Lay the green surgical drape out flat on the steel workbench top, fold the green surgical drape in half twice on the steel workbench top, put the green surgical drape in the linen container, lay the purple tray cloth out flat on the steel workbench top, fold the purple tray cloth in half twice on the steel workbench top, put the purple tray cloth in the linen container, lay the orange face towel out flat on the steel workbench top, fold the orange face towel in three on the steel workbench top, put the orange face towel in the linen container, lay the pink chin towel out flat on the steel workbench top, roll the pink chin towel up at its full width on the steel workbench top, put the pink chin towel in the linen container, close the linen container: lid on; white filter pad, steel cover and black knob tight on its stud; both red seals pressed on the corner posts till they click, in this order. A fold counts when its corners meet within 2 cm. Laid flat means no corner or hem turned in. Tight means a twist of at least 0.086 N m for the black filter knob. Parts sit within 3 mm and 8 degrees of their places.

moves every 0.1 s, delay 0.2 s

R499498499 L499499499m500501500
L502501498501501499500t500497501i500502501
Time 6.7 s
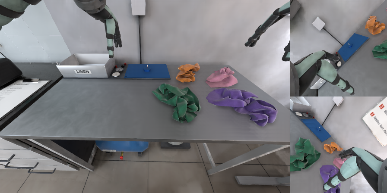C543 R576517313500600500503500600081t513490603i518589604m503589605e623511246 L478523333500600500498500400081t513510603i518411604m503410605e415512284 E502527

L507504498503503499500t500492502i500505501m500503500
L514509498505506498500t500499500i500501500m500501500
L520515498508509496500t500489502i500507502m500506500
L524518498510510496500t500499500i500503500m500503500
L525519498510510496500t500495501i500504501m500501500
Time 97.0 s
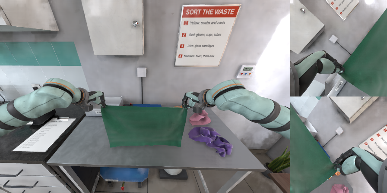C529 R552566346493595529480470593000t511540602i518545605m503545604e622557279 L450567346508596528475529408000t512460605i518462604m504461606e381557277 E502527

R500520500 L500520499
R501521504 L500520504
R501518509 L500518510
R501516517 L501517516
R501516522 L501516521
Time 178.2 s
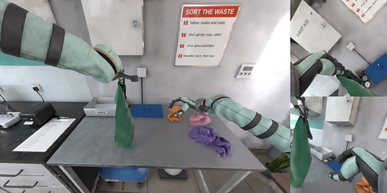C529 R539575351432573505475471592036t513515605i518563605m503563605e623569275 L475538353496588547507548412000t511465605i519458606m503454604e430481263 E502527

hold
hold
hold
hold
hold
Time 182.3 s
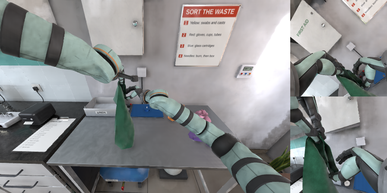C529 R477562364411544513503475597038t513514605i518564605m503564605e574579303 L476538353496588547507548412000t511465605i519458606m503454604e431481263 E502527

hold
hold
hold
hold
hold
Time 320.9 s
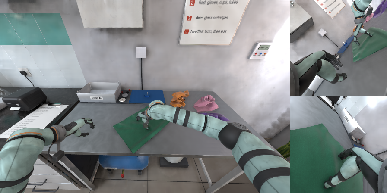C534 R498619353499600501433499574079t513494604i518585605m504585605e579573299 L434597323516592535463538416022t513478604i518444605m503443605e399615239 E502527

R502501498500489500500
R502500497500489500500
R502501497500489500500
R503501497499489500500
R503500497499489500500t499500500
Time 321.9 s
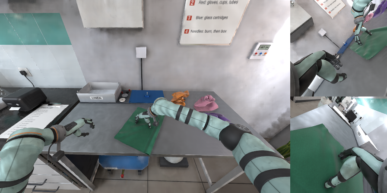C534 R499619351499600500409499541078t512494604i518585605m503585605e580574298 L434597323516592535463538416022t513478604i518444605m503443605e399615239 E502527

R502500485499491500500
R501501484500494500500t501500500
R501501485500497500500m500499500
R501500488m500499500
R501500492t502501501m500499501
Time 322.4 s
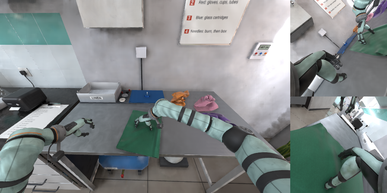C534 R499619345499600501404499526079t511494604i518585605m504585605e583575297 L434597323516592535463538416022t513478604i518444605m503443605e399615239 E502527

hold
Rt502501501
Rt502501500
hold
R501501499499499500500t502501500
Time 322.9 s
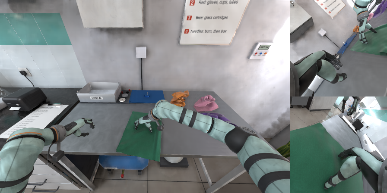C534 R499619342499600500403499526078t512494605i518585605m503585606e584575297 L434597323516592535463538416022t513478604i518444605m503443605e399615239 E502527

R501501498499498500500
R500501497500497500500
R500501497500495500500
R501501496500493499500
R501501496500493499500m500500499
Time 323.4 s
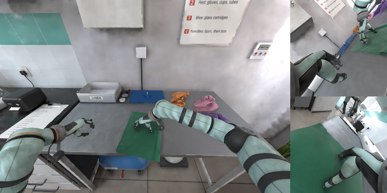C534 R499619342498600500402498521079t514494604i518585605m503584606e584576297 L434597323516592535463538416022t513478604i518444605m503443605e399615239 E502527

R500501497499494500500
R501501497499494500500t499501500
R501500497500494500500
R501500497500496500500
Rt498501500
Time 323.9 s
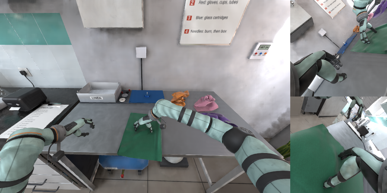C534 R499619341499600500400499510078t514494604i518585605m503585605e583576297 L434597323516592535463538416022t513478604i518444605m503443605e399615239 E502527

R500501499500499500500
Rt498501500m501500501
hold
hold
hold
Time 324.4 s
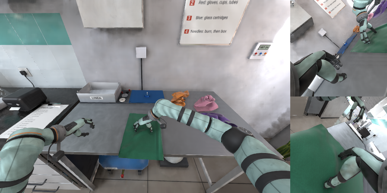C534 R499619341499600500400499507078t513494604i518585605m503585605e582576297 L434597323516592535463538416022t513478604i518444605m503443605e399615239 E502527

hold
hold
R501497498 L501495499e492491498
R501490498e497494497 L501488499e475471493
R500481498e495487494 L501480498501500500500e467454489
R500474498t500500501e494481494 L500475497e468446490
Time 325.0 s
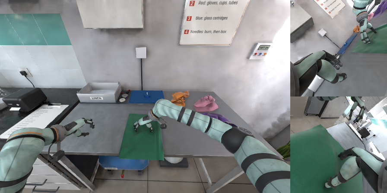C534 R499619341499600500400499507078t512495604i518585605m504585606e582577297 L435597323516592535463538416022t513478604i518444605m503443605e397615239 E502527

R501472498t501499500e494479494 L500473497e473446494
R501476498e494481495 L501475499e481453496
R501479500e494482495 L502478500e486458497
R501481500e494483495 L501480500e489461497
R501482499e495483495 L501481500e490462497
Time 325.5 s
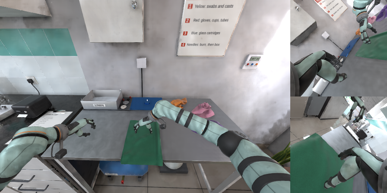C531 R499618346499600500400499507078t513494604i518585605m504585606e580579300 L435596329515592536463539416022t513478604i518444605m503443605e382600241 E502527

R501483499e495484494 L501482499e490460498
R501486499e493487494 L501486499e491461497
Re494495495 L501494499499500500500e493470498
Le496485500
hold
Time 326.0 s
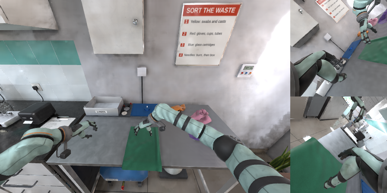C529 R499622351499600500400499507078t513494604i518585605m504585606e577582302 L435600333515592536463539416022t513478604i518444605m503443605e376590243 E502527

hold
R501498499
Rt500501500i500499500m500499499
R504498497500503501500 L502499498501500500500
R508498497501506502500t500503500i500497500 L503501498
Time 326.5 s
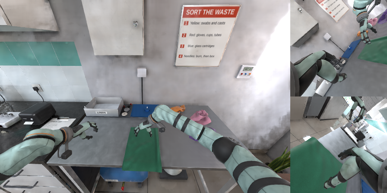C529 R499623351499600500400499507078t513494604i518585605m504584606e577583301 L435601333516592535463538415022t513478604i518444605m503443605e375586243 E502527

R514498495502509503500t500504500m500499500 L505505498
R518499492502512504500t500509501i500495501m500497500 L507509498501500500500
R518500489502514505500t500504500i500496500m500495500 L509510497
R517500488503515505500t500505501m500497501 L510511496501500499500
R516501487503515505500t499500500i500500499m500498501 L511512496
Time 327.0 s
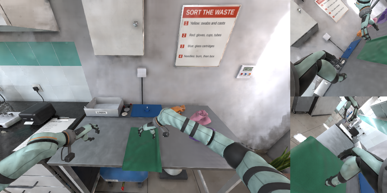C529 R506623348493600504404492526067t513501605i518579606m504581605e589586296 L437605333516592536463539416022t513478604i518444605m503443605e377591243 E502527

R516502485502515505500t500504500i500496500m499495500 L513512496501500500500
R515502484502515505500t500503500i500495500 L514512496501500500500
R514502483502514504500i500494500 L515513496501500500500
R513502482502514504500t500503500i500495500m500495500 L515513496501500500500
R511503481503515505500i500495500m500495500 L515513495501500499500
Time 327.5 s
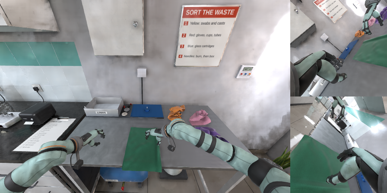C529 R514624342487599511415483549058t513504605i518574605m503576605e600591287 L443612332517591538463541417022t513478604i518444605m503443605e381598242 E502527

R510503481503515505500i500495500m500495500 L516514494501500499500
R509504480503514504500t500503500i500495500m500495500 L517514494501500500500
R508504479503514504500i500496500m500495500 L517514493502500500500
R508504479504514505500t500505500i500495500m500495500 L518515491502500499500t500501500i500499500m500499500
R507507474506513505500t500503500m500495500 L522515483502500499500
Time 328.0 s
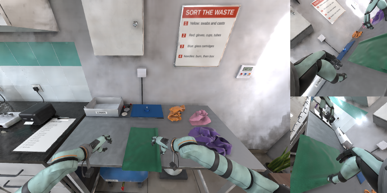C529 R520627332483596520433473570048t513508605i518567605m503569605e607601273 L452621330517590539463543417022t513478604i518444605m503443605e389609240 E502527

R506509467508513505500t500505500i500495500m500495500 L525516473503500499500i500498500
R505512463509513505500t500504500i500497500m500496500 L528517465504500498500t500501500i500499500m500499500
R505514463509512505500t500504500i500496500m500495500 L529517462504500498500t500502500i500499500m500499500
R504515470509512505500t500505500 L524517468504500498500
R502517480510512505500t500505500e482515446 L517519478504500498500
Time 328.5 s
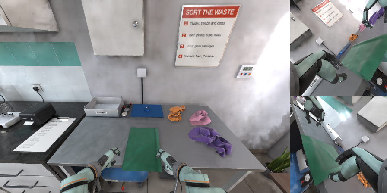C529 R524631316480591537456458579036t513513605i518561605m503562605e605618247 L465630317520587545465549420024t513479604i518442605m503442605e401620227 E502527

R500521490512508505500t500503500m501500500e485509456 L509523489508500496500
R500524497514503505500t500506499i500496500m500498500e485505461 L502526497512500495500
R500522501515500505500t500502499i500499500m501500500e479505462 L500523500514501494500
R499519501515499505500m500499500e467507462 L500518501514501494500
R498513502509499503500i500502500m500501500e472506477 L501511503509500496500
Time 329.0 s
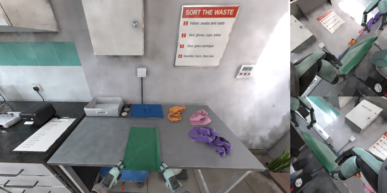C529 R525642310477578559473437573026t513520605i518557605m504558605e597624219 L472642310525578558469563429026t513480604i518442605m503442605e413623208 E502527

R497505505e487504497 L503503506503500498500
R496499511501500500500e496504510 L505499511
R495499514 L506499513
R496499512 L505499512
R497499509 L503498508
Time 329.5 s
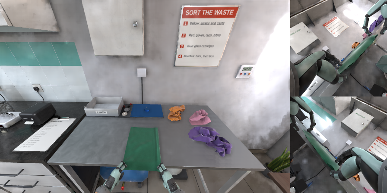C529 R523646313473570567475428565026t513520604i518559605m504559605e587627211 L474646313529569566472572437026t513480604i518442605m503442605e420625206 E502527

L502498504
hold
R500498500
hold
hold
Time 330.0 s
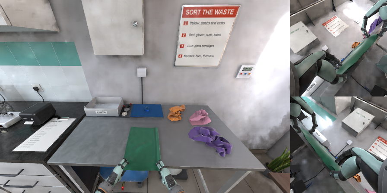C529 R522646316473570567475428565027t513520604i518559605m504559605e586628215 L475646316529570566472572436026t513480604i518442605m503442605e421627210 E502527

Rt500502500i500498500m500499500
R500499500t500506499i500496499m500498499 L499499500
R499499501t500509499i500494499m500497499 L499499501
Rt500506499
Rt500502500i500498500
Rt500499500
